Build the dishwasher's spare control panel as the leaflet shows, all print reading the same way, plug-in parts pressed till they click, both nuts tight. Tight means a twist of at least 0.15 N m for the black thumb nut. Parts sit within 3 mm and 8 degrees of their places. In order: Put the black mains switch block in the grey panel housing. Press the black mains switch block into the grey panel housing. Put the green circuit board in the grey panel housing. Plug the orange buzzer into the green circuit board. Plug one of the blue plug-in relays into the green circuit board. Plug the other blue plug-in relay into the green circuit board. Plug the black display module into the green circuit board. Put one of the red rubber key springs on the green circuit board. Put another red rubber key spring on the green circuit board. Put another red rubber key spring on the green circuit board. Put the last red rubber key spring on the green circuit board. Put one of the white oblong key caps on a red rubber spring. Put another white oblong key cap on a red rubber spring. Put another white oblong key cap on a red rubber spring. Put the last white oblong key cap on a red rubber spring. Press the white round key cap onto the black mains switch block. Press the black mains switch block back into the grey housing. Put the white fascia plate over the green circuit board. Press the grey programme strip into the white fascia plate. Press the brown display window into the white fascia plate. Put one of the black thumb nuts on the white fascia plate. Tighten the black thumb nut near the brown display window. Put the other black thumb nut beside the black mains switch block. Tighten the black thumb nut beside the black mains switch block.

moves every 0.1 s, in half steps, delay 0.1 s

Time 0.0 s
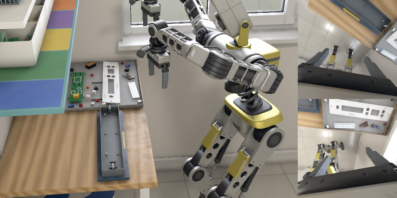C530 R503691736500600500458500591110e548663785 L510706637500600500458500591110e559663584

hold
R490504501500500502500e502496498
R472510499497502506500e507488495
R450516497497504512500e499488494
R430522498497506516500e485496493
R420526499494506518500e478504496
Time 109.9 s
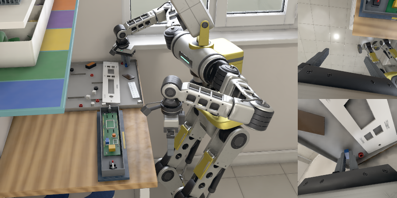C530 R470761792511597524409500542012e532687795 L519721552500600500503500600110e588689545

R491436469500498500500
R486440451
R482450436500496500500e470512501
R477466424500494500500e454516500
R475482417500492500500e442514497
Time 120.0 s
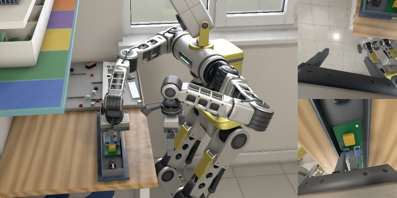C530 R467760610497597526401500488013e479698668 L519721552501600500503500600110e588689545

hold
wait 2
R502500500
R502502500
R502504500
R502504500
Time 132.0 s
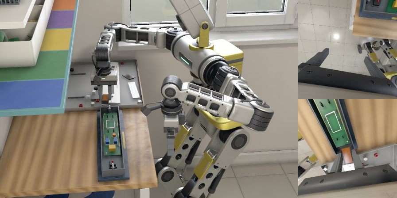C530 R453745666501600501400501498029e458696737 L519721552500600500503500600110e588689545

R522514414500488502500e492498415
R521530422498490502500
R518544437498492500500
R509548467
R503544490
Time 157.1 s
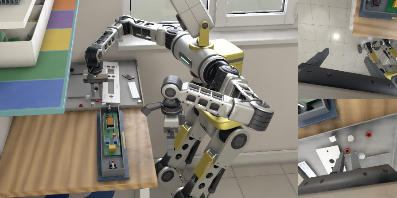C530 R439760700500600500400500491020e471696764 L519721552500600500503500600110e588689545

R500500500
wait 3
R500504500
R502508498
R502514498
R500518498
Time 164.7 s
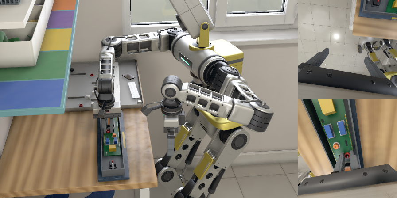C530 R458762628500600500401500489016e459698700 L519721552500600500503500600110e587690545

hold
hold
hold
R500504500
hold
R502504500
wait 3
R500504500500500500515
R500504500500500500504
R500502502
hold
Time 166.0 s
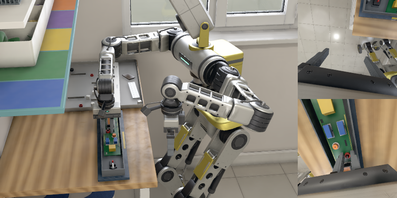C530 R458762628500600500401500489020e459698700 L519721552500600500503500600110e587690545

hold
R500500500
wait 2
R500482500
R500462502500500500505
R493446511500508500500
R484440525500516500500
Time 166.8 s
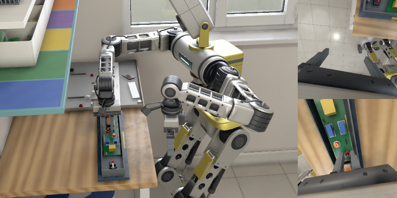C530 R458757629500600500401500489025e459694701 L519721552500600500503500600110e587690545

R477454536500524500497
R474474542500530498500e492480539
R472490544500534498500
R470496543500534500500
R472500544502534500500
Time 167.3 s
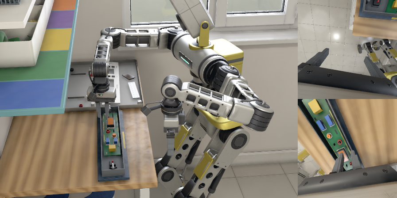C530 R452748639500600500401500516022e457690712 L519721552500600500503500600110e588689545

R472498544502534500500
R474498544500534500500
R474500544500534500500
R474502544500532500500
R472504544500532500500
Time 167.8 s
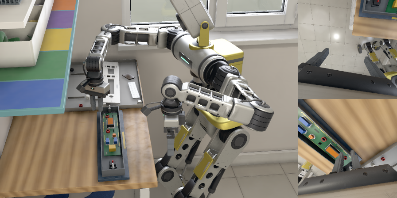C530 R445748650500600500410500543022e457690721 L519721552500600500503500600110e588689545

R472502544500534500500
R472500544500534500500e503494532
R472500542502534500500
R472500542502534500505
R474500546500534500500
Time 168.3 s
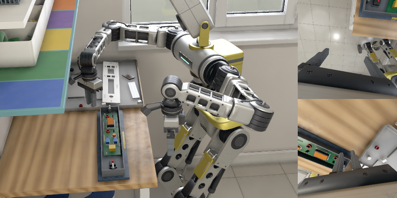C530 R437748662500600500428500569022e457690731 L519721552500600500503500600110e588689545

R474500548500532500500
R472500546500532500497
R472502544500534500500
R470502543500534500500
R470502543500534500500
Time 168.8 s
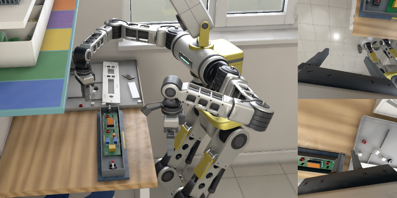C530 R429748675500600500456500590024e460691742 L519721552500600500503500600110e588689545

R476510544500534500500e508498525
R480518544500532500500
R478530542500532500500
R478540538500530500500
R486546523502518500500
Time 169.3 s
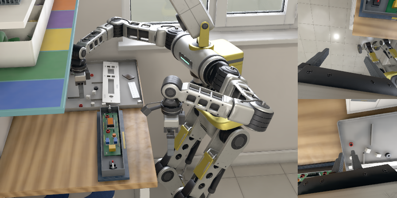C530 R423752686500600500483500599024e461692747 L520721552500600500503500600110e587689545

R495542508
R500526502
R502508500
hold
hold
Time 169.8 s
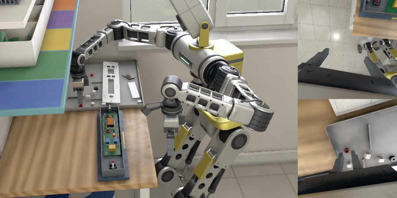C530 R422761689500600500491500600024e462696748 L519721552500600500503500600110e587689545

hold
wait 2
R498506500
R498512500
R498520500498502500500
R496524500
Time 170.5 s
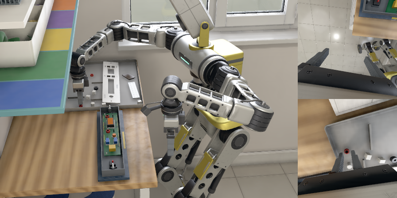C530 R421762689500600500491500600024e462696748 L519721552500600500503500600110e587689545

R498520500
R500514500
R500506500500500502500
hold
R500500500
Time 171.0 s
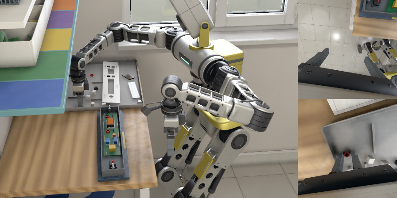C530 R421766689500600500492500600024e462698748 L519721552500600500503500600110e587689545

hold
R500500500500500500476
hold
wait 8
R502482500
R504462496
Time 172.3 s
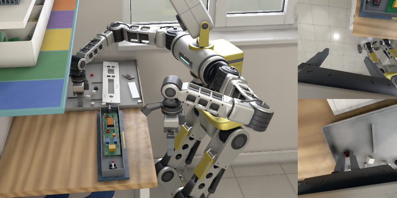C530 R421766689500600500492500600015e462698748 L519721552500600500503500600110e587689545

R511442489e498470496
R520434478502498498500
R533438465
R542452454
R545472442
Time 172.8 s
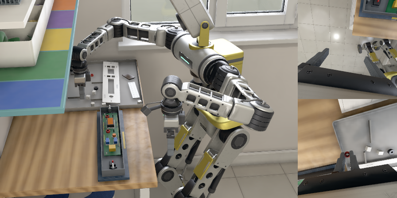C530 R427750683500600500491500600015e461691746 L519721552500600500503500600110e588689545

R548492434
R548498432500498500500
R548498432e490492455
R549500430e491490449
R549500428
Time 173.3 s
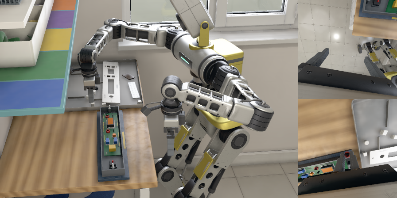C530 R438748667500600501490499600015e458690736 L519721552500600500503500600110e588689545

R549500428498498500500
R549500430
R549498430500498500500
R549498430
R548500432500498498500e506494434
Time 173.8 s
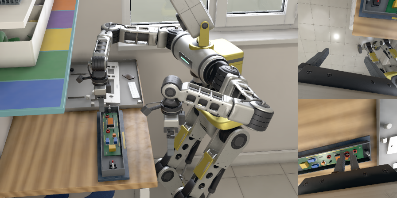C530 R452748648500600500489500599015e457689719 L519721552500600500503500600110e588689545

R546504434
R542514436
R535524443
R519534468
R505538490
